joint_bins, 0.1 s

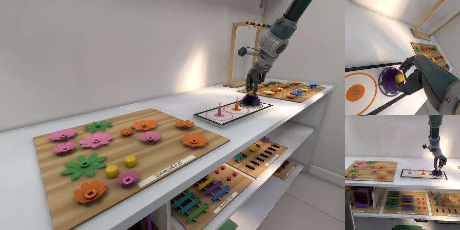R joints 25 95 -87 80 21 -18 120, 263 -699 79, 0 0 -100, 50 -87 0, 40, tips 15 19 124, 24 75 126, 6 74 126, -10 40 66, -22 39 59. Torso joints 813. Base. Camera 100 158 261, 54 -77 -35, -82 -57 -2

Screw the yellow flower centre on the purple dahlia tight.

128 128 127 128 127 128 129 102 128 130 128 128 126 128 128 126 128 128 128 128 128 128 128 128 128 128 128
